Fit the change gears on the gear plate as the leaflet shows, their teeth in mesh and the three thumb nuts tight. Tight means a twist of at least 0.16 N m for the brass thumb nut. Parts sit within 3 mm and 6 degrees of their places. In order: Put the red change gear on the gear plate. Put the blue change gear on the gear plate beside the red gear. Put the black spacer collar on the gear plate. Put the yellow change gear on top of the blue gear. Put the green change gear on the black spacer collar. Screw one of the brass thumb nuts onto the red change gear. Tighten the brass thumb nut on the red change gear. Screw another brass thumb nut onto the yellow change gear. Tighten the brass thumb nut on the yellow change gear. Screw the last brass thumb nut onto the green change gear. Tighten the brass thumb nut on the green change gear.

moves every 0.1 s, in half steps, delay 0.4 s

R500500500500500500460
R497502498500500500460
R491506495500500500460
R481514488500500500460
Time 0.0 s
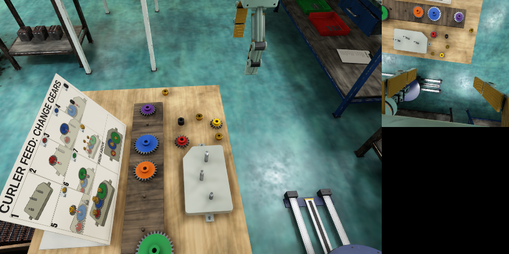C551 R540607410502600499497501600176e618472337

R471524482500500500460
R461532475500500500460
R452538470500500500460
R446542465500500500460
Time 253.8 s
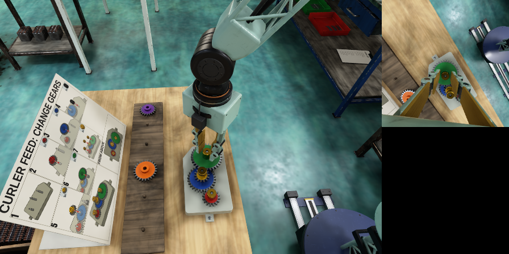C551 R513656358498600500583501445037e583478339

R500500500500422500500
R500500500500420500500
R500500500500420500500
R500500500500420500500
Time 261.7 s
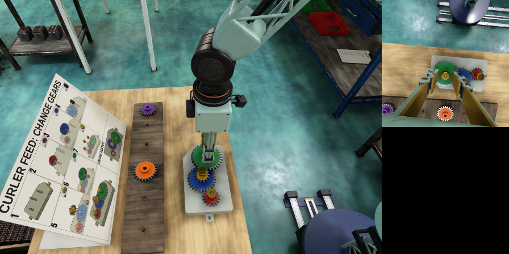C551 R513656358498600502499502400045e583478339

R500484500
R502470501
R500458503
R502448507
R504442511
R504438518
R509438525
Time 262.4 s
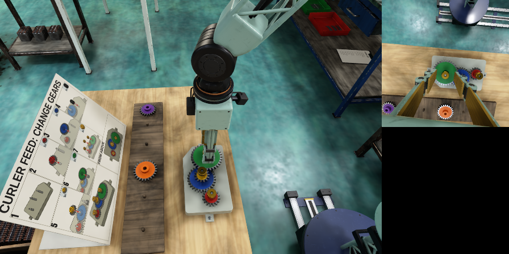C551 R514653358498600502499502400060e585476338

R511442531
R513444538
R515450545
R518460552
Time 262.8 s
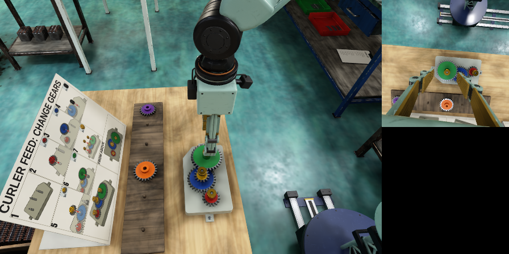C551 R514640360498600502499502400080e592469338

R519468560
R520472565
R522480563
R521488560
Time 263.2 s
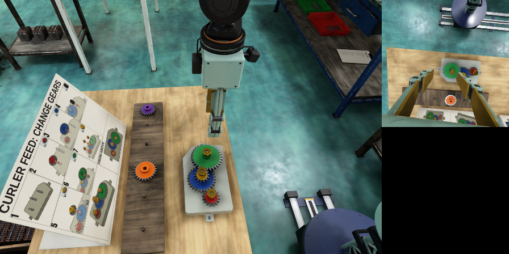C551 R516629367497600501499501400080e600464340

R518494555
R514496547
R511498534
R508500522
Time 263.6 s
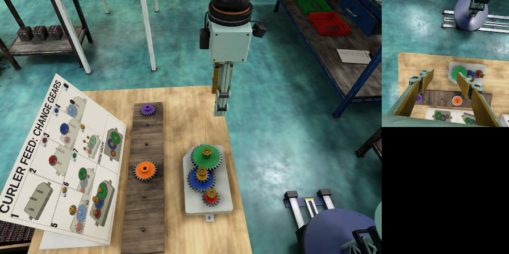C551 R521622380498600501499501400080e606461346

hold
R500500503
hold
hold
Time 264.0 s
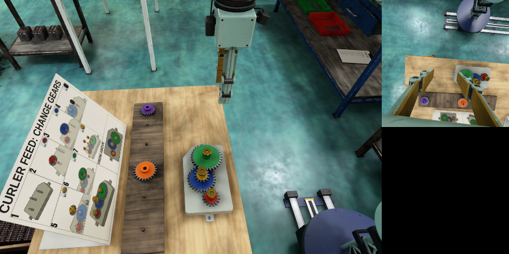C551 R525620391498600501499501400080e608462351

hold
hold
hold
hold
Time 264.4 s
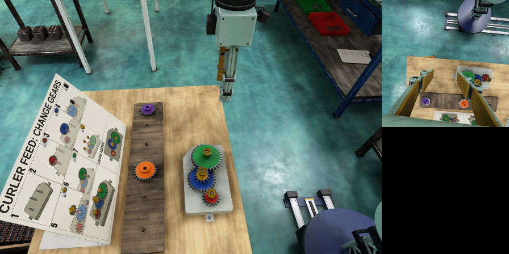C551 R526620393498600501499501400080e608462352

hold
hold
hold
hold
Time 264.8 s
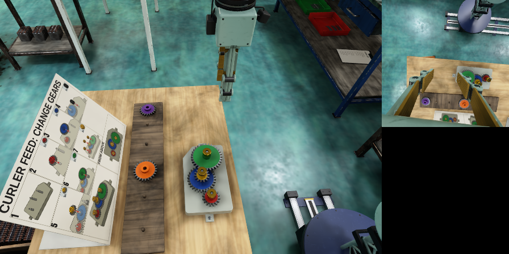C551 R526620393498600502499502400080e608462352

hold
hold
